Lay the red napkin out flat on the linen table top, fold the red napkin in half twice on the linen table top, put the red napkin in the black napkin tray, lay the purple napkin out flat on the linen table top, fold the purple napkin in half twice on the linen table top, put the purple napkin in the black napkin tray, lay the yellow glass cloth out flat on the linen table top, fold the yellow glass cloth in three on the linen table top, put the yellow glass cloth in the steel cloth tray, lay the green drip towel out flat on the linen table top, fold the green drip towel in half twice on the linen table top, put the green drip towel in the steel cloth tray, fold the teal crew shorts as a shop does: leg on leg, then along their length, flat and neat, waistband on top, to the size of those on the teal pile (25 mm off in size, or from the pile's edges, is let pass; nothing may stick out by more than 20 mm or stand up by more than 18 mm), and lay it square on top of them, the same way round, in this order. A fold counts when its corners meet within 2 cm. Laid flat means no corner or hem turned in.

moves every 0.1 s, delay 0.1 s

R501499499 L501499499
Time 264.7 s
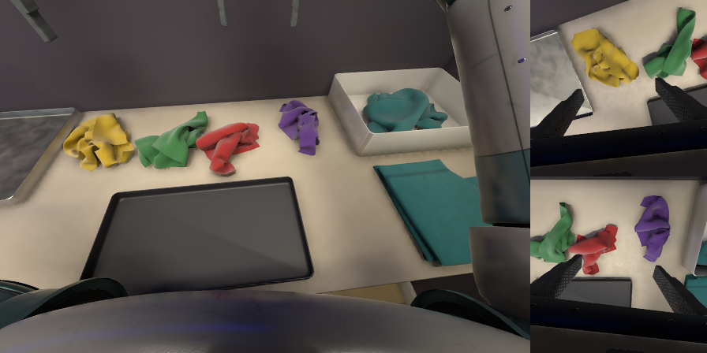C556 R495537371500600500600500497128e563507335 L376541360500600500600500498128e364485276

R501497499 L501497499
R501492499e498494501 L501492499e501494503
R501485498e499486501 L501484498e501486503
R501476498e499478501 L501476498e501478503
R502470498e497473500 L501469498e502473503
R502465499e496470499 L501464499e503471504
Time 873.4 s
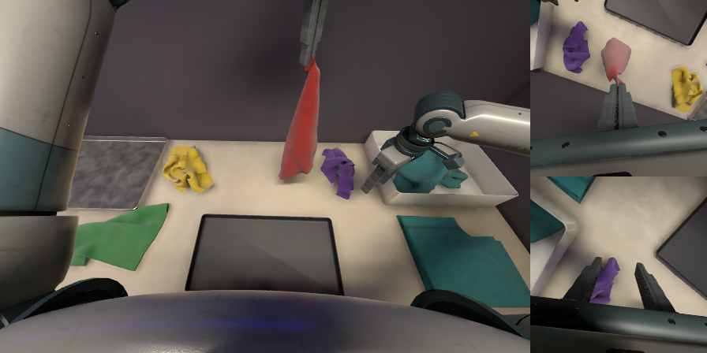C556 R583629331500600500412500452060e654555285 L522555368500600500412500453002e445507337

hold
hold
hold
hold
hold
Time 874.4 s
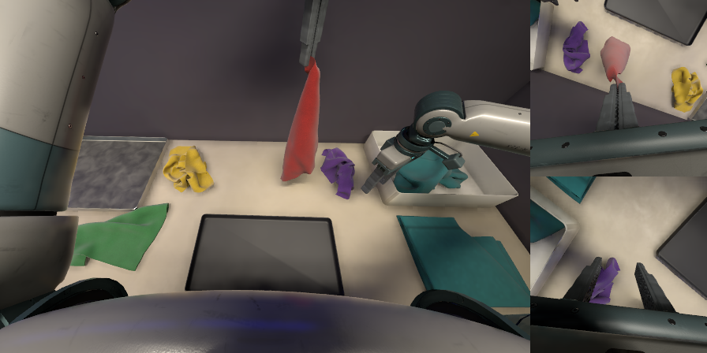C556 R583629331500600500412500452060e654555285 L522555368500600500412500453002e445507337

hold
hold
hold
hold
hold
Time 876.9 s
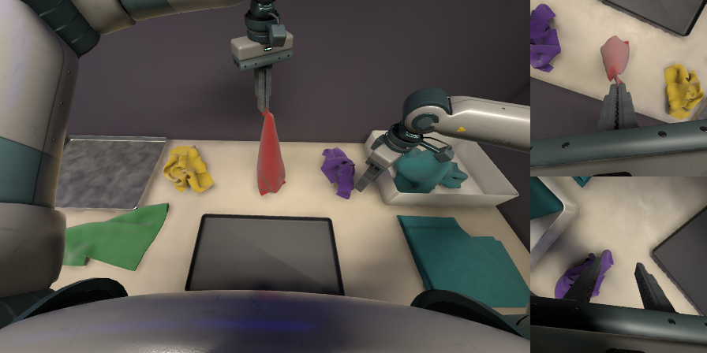C556 R577629334500600500422500438060e651555290 L496588368500600500412500453002e416524341

R472499511500488500500 L460533500e465520494
R472499511501488500500 L460533500
R472499511501487500500 L460532500
R472498512501485500500 L460532500
R471498513500483500500 L459532500
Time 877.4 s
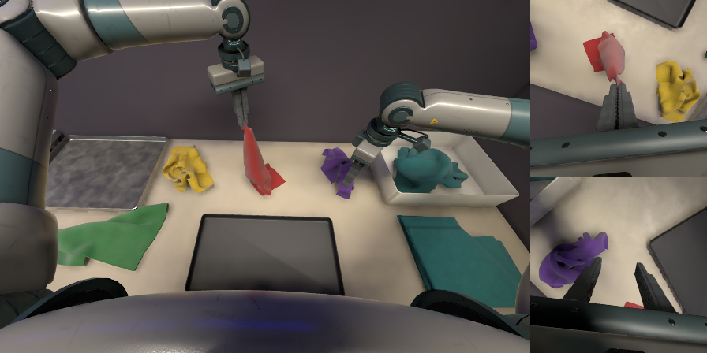C556 R566629339500600500436500423060e642556304 L478603369500600500412500453002e399534337

R469499514500481500500e473498530 L459532500
R467499514500481500500 L458532500
R466499515500481500500 L458531500
R465500516501481500500 L458531499
R464499517501481500500 L458530500
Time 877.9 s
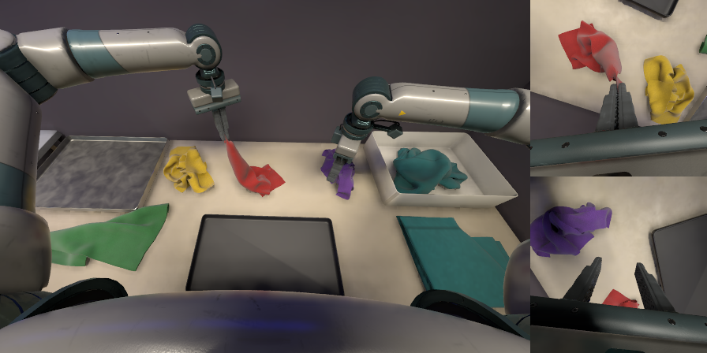C556 R554630345500600500456500410060e634556313 L463616369500600500412500453002e388542333

R463499518501482500500 L459529500e472514483
R467499515500484500500 L464524500
R474499512500488500500e475499519 L472519500
R484499507 L483510500
L492505499
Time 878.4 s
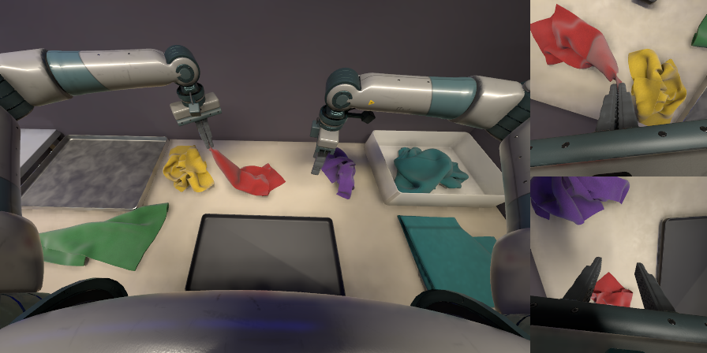C556 R541629351500600500478500402060e622556323 L449626369500600500412500453002e377546326

R498499500501498501500
hold
hold
R500499499500500500500
hold
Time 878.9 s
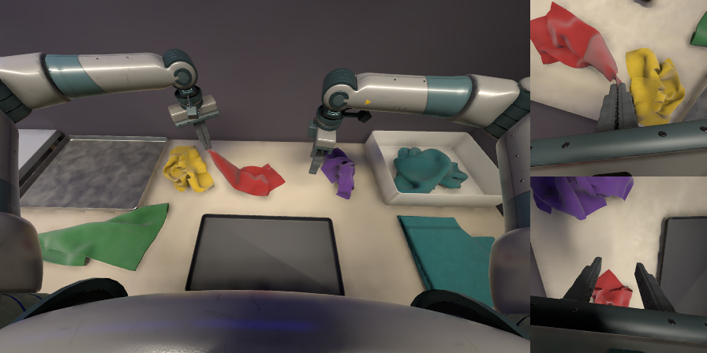C556 R539629352500600500480500402060e620555325 L447627369500600500412500453002e375547325

L501499499
hold
L502499499
hold
hold
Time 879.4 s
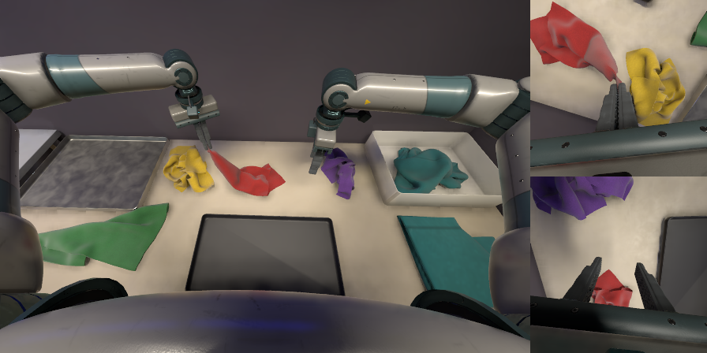C556 R539629352500600500480500402060e620555325 L447627369500600500412500453002e375547325

hold
R494500501 L498498499
R487501503 L495498499
R476502505500499500500 L491497499
R468503507500498500500 L488497500
R463504509 L486497500
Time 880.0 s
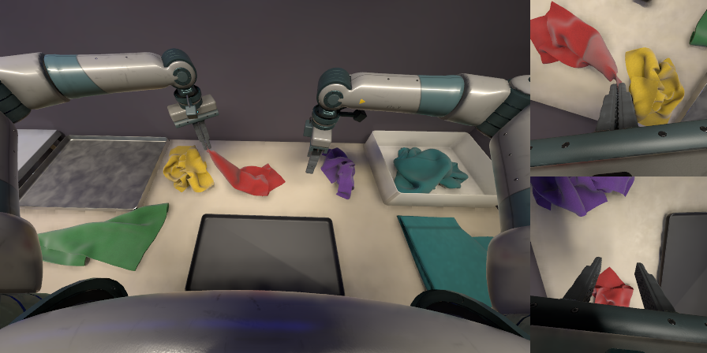C556 R536629353500600500480500402060e616556327 L446627369500600500412500453002e375547325

R461505510500498500500 L485497500
R461505510501498500500 L485497499
R461504509501497500500 L485497499
R461504509 L486497499
R461504510500498501500 L486497499
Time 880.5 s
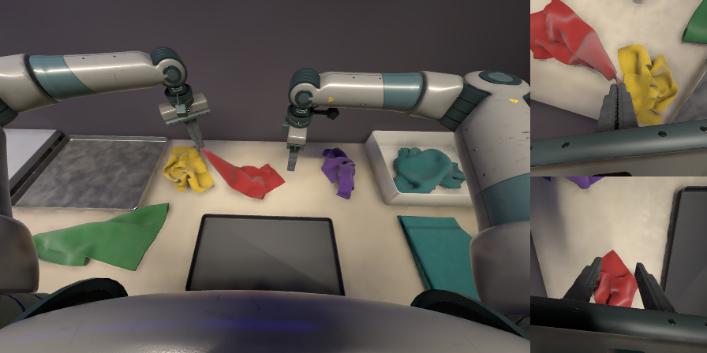C556 R520631357500600500483500401060e602558334 L440626370500600500412500453002e371547321

R460505510500498501500 L485496499
R460505510 L485496499
R461505510501498500500 L486496499
R462504510501498500500 L486497499
R468503508501498500500 L488497499
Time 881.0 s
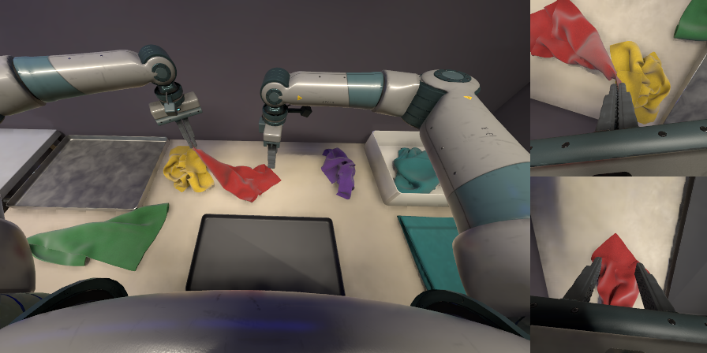C556 R504634362500600499486499401060e586560340 L434625370500600500412500453002e367547318

R475502506 L491498500
R485501503
R493500501500499501500
hold
hold
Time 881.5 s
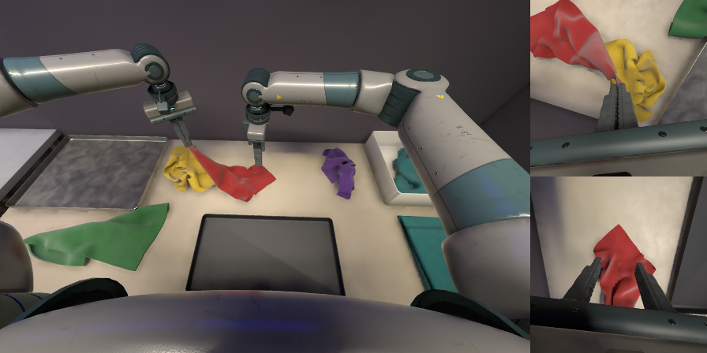C556 R494635364500600500488500401060e576561342 L431624370500600500412500453002e365547316

hold
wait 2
R502500499
R504500499
hold
hold
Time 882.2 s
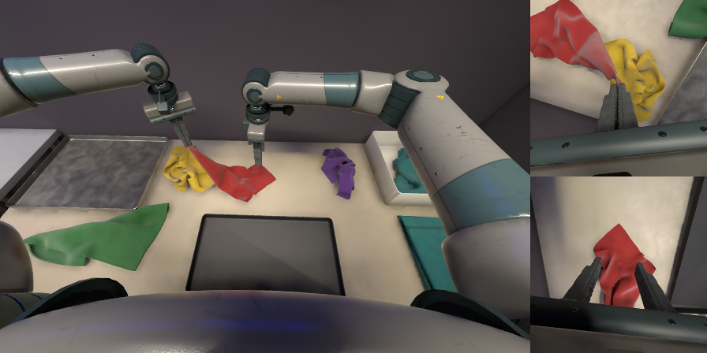C556 R494635364500600500489500401060e576561342 L430624370500600500412500453002e365547316

R501499498
hold
hold
R500500499501504500500
R499501498501508500500
R497503498500514500500
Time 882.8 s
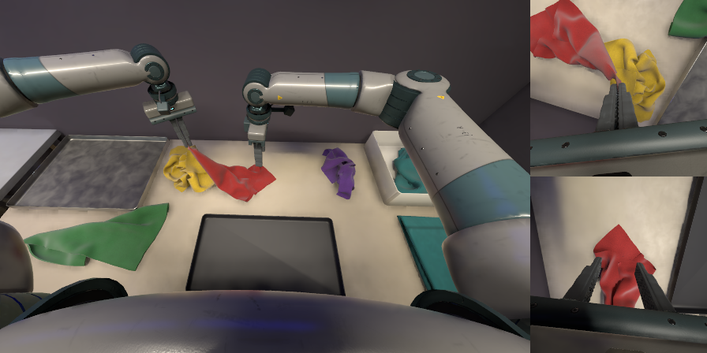C556 R494635364500600500486500401060e576561342 L430624370500600500412500453002e365547316

R496504498500519500500e493502501
R495505498500522500500
R495505498500523500500
R495506497500523500500
R496507497500523500500
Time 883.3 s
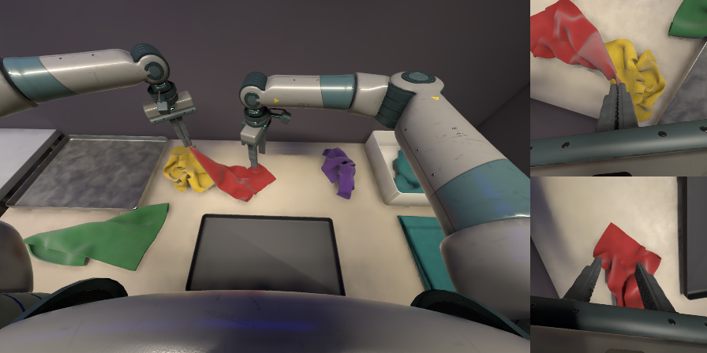C556 R492637364500600500460500408060e574562342 L430624370500600500412500453002e365547316

R496507497501524500500
R496507498501524500500
R495507498500523500500
R495508497500523500500
R495508497500523500500
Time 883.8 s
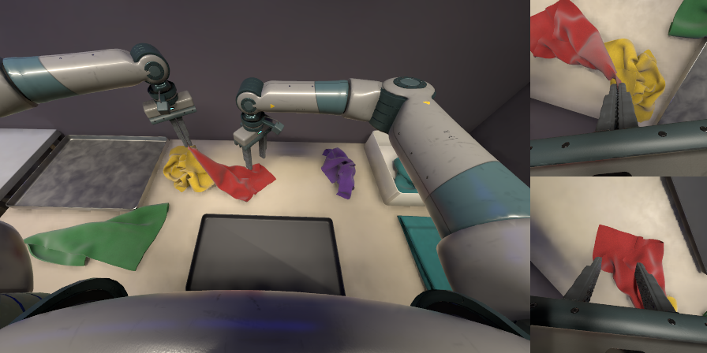C556 R490641363500600500432500427060e572565342 L430624370500600500412500453002e365547316

R495508497500523501500
R496508498501523501500
R496508498501523500500
R495509497500524500500
R495509497500524500500
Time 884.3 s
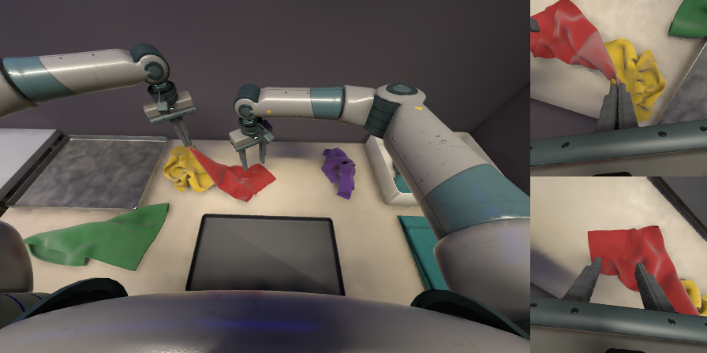C556 R488644363500600500411500454060e570568342 L430624370500600500412500453002e365547316

R495509498500524500500
R496509498500523500500
R496509497500523500500
R496509497500523500500
R495509497501523500500
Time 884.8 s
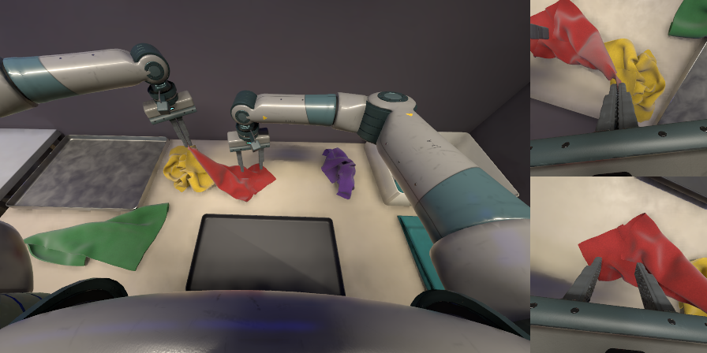C556 R486649362500600500401500486060e568572341 L431624370500600500412500453002e365547316

R495510498501523500503
R495511497501523500500
R496511497500523500496
R496511497500523501500
R496511497500524501500
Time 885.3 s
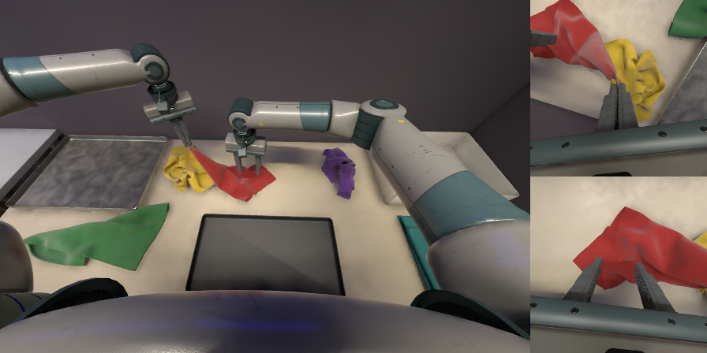C556 R483654361500600500403500523059e565578340 L431624370500600500412500453002e365547316

R496512497500524500500
R496512497500523500500
R495512497501523500500
R495512497501523500500
R496511497500520500500
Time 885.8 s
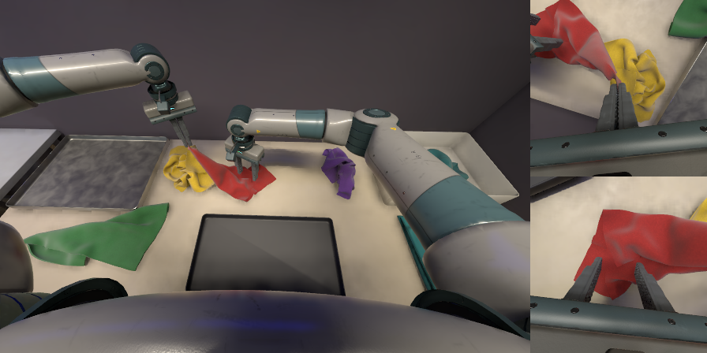C556 R481659360500600500414500551059e563582339 L431624370500600500412500453002e365547316

R498508498500515500500
R499505498500509500500
hold
hold
hold
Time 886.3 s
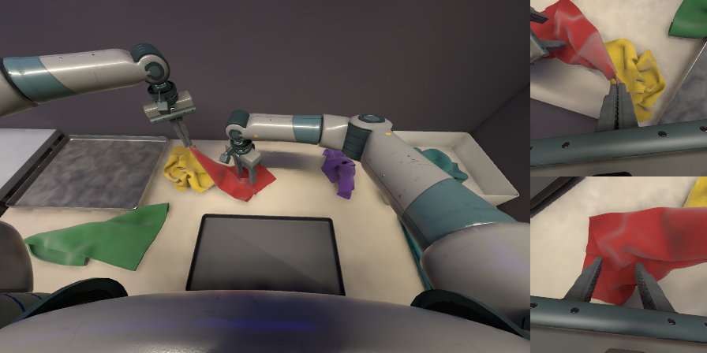C556 R480662360500600500424500565059e562585338 L431624370500600500412500453002e365547316

hold
R502505500500500500492
R502512502500500500485
R502518503
R501519504
R501514503
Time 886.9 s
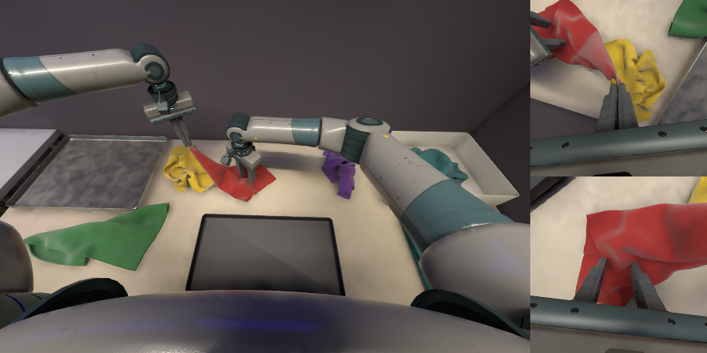C556 R480666361500600500424501565044e561587337 L431624370500600500412500453002e365547316

hold
hold
R501499499
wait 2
R501499499500500501493
R501498499
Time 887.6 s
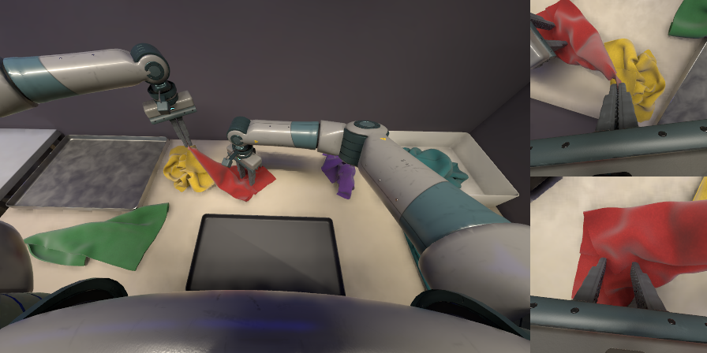C556 R480669362500600500424500565044e561588337 L431624370500600500412500453002e365547316

hold
hold
R501499499500500500493
hold
R501499499500500500493
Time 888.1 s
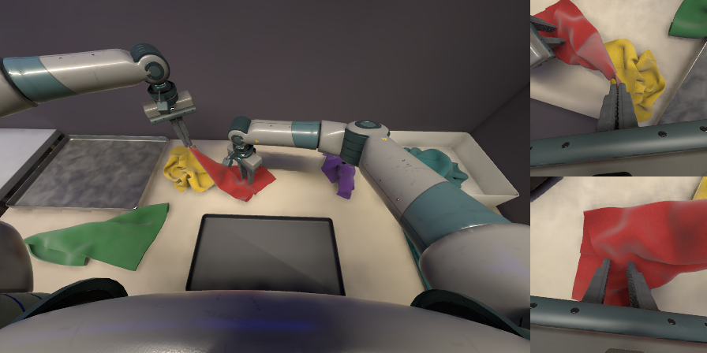C556 R480668362500600500424500565030e561589337 L431624370500600500412500453002e365547316

hold
R501499499501500500492
hold
hold
hold
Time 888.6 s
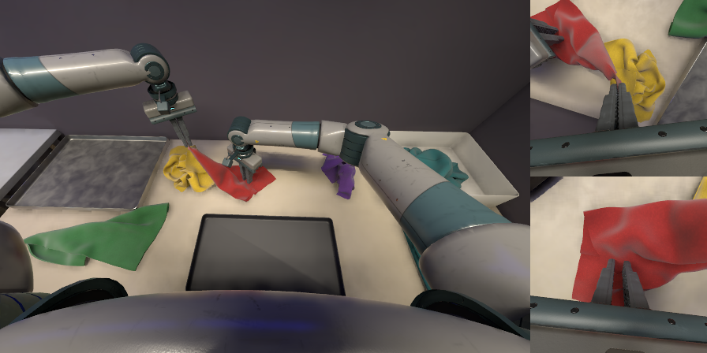C556 R480669362500600500424500565015e561589337 L431624370500600500412500453002e365547316

R501499499500500500493
hold
R500499499500500500503
hold
R500499499500500500495
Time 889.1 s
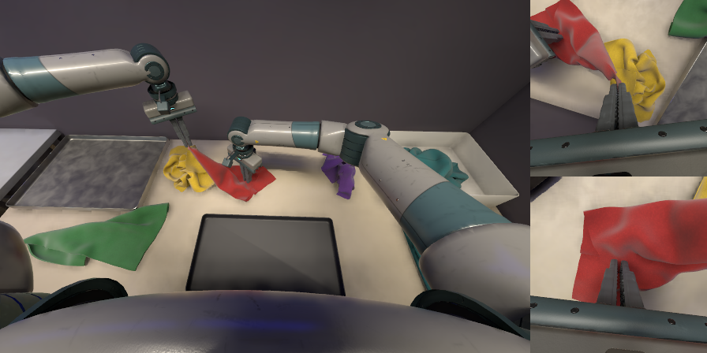C556 R480669362500600500424500565008e561589337 L431624370500600500412500453002e365547316

R501499499
hold
hold
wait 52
R501491499
R501482499
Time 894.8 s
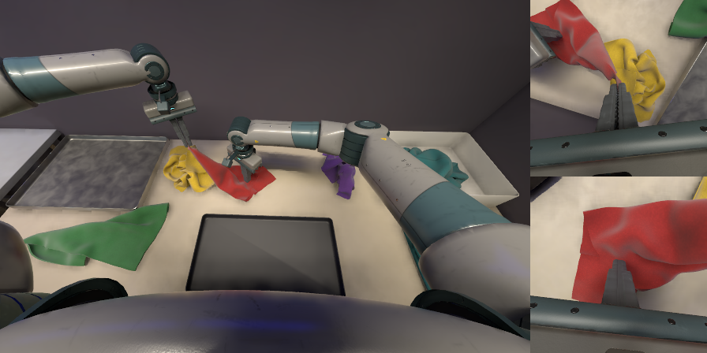C556 R480669362500600500424500565000e561589337 L431624370500600500412500453002e365547316

R501475499
R501474499
R501481499
hold
hold
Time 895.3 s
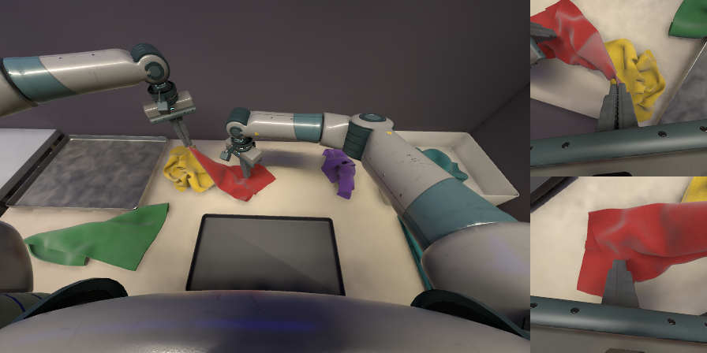C556 R480660362500600500424500565000e562584338 L431624370500600500412500453002e365547316

hold
hold
R500501498500500500519
R499504497500500500540
R498508496500500500540
R499510496500500500527
